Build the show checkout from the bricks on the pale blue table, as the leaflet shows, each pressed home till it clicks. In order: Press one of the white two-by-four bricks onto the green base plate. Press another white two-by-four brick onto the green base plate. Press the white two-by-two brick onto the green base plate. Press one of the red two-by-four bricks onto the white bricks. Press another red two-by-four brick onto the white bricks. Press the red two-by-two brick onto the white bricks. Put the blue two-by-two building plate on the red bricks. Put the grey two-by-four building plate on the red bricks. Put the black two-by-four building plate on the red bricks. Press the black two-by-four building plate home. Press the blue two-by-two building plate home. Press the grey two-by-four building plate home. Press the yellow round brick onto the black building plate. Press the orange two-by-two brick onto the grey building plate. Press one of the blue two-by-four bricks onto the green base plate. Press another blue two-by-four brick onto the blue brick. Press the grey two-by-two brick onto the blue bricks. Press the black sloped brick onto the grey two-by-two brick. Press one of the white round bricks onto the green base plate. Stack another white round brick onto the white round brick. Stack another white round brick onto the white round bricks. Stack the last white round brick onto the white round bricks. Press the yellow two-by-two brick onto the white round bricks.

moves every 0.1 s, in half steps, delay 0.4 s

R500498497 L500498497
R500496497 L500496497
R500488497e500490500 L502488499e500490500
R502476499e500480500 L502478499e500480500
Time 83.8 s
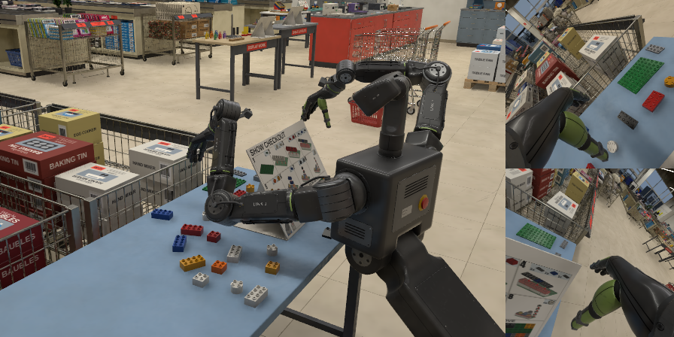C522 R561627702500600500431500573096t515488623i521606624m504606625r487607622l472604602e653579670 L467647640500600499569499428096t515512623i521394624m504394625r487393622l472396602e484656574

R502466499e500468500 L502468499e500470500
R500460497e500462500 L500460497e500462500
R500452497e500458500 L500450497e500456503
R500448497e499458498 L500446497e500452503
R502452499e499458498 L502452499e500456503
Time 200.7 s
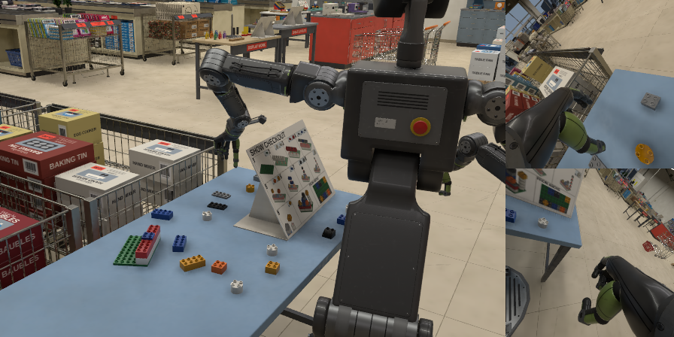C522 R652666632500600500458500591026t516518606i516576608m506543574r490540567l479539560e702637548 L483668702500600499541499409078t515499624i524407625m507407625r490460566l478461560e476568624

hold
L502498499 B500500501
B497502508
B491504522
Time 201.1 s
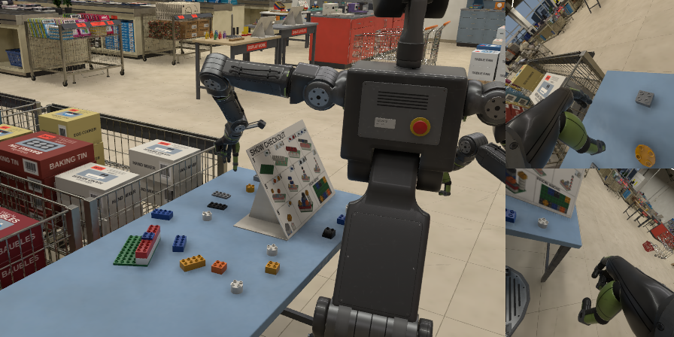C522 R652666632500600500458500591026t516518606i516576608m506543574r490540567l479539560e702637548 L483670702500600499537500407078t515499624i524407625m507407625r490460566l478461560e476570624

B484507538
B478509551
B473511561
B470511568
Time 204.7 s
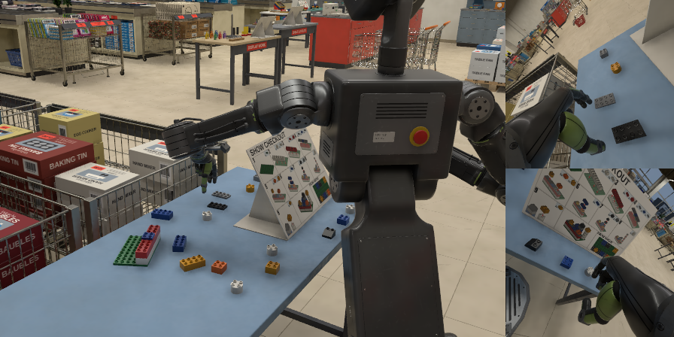C522 R603666624500600500422500563026t516518606i516576608m506543574r490540567l479539560e685637571 L469676667500600499469499405078t515499624i524407625m507407625r490460566l478461560e459607572

L504502502
hold
hold
hold
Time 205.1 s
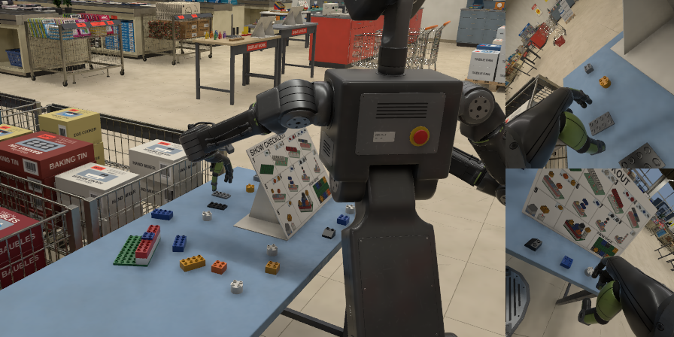C522 R603666624500600500422500563026t516518606i516576608m506543574r490540567l479539560e685637571 L477680675499600499450499413077t515499624i524407625m507407625r490460566l478461560e466612582

hold
L500498497
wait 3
Li499499500m500501500
Lt500503500i497496500m499512499
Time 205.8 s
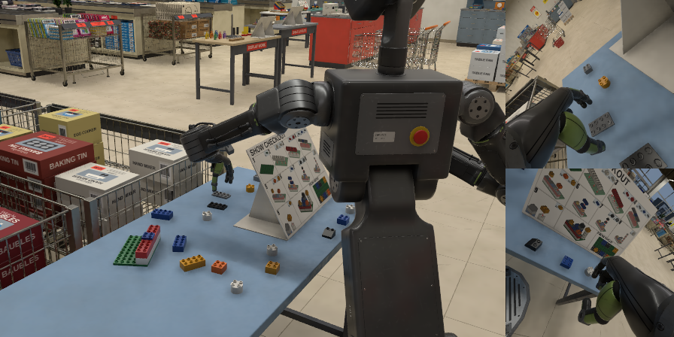C522 R603666624500600500422500563026t516518606i516576608m506543574r490540567l479539560e685637571 L476680675499600500450499413077t515499624i524408625m507407625r490460566l478461560e466612582

Lt500508500i495491500m498537482
Lt500511499i493489499m499544463
Lt500509498i494492498m501532458
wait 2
Lt500501500m500501494
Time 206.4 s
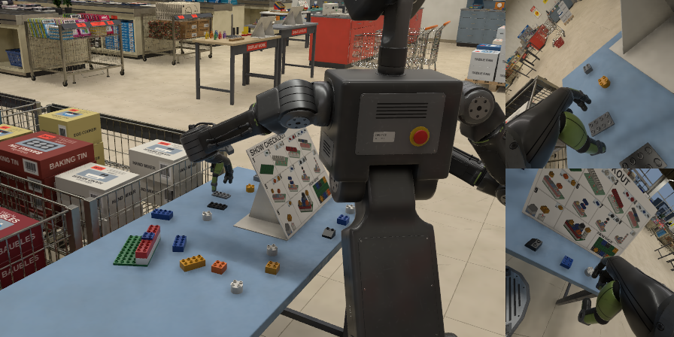C522 R603666624500600500422500563026t516518606i516576608m506543574r490540567l479539560e685637571 L476680675499600500451499413073t515505625i520400626m505435614r490460566l478461560e466612582

Lm500500495
Lt500494501i500503501
L502500499t500485501i500511502
L502502499t500486501i500511502
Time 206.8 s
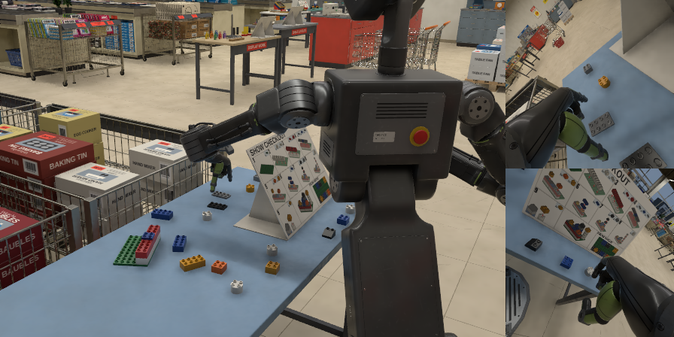C522 R603666624500600500422500563026t516518606i516576608m506543574r490540567l479539560e685637571 L476680675499600500451499413072t515512623i515394624m506457579r490460566l478461560e466612582

L503504498500500497500t500489497i500513497
L503504498t500490491i500511492
L502502496500500500500t501488483i500512484
L500502497t501491486i501511485
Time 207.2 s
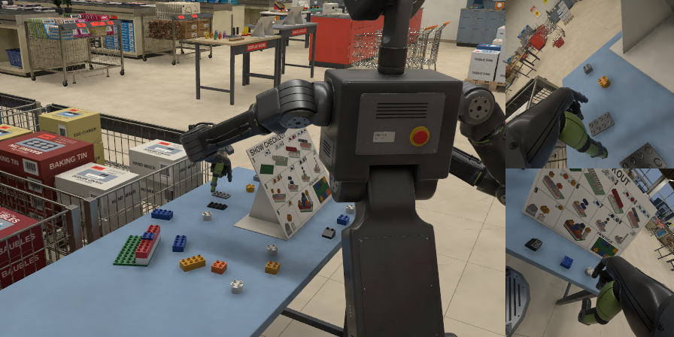C522 R603666624500600500422500563026t516518606i516576608m506543574r490540567l479539560e685637571 L476680675499600500450499413054t515500624i515404626m506457575r490460566l478461560e467612582

L502502499t500496497i500501499
L502504499t500490498i501509499m500500498r500500498l501500498
L502516499t500499499i500500499m500500499r499500500l501500500
L502530499t500491496i501511493m500500498r500500498l500500499
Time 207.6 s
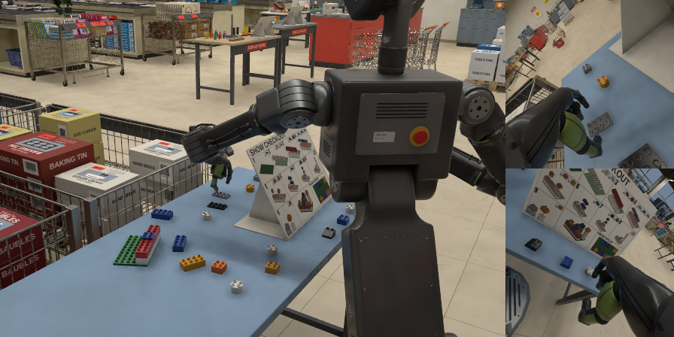C522 R603666624500600500422500563026t516518606i516576608m506543574r490540567l479539560e685637571 L476681675500600500450500413032t516485609i516421611m506457575r490460566l478461560e467613582

L503538498t501484495i503516492m500500497r500500497l500500498
L502536499t500502499i500498499m500500501r500500501l500500501
L503528498
L502518499i498489502r500500502
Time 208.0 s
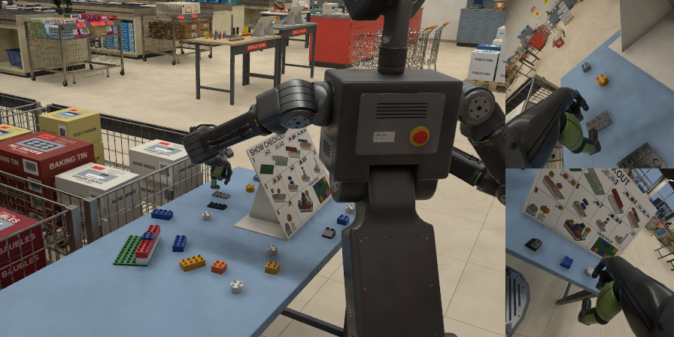C522 R603666624500600500422500563026t516518606i516576608m506543574r490540567l479539560e685637571 L477684675500600500450500413025t516480608i516425610m506457573r490460565l479461559e469615583

L502508499
hold
hold
L499500498t501490499i501509500
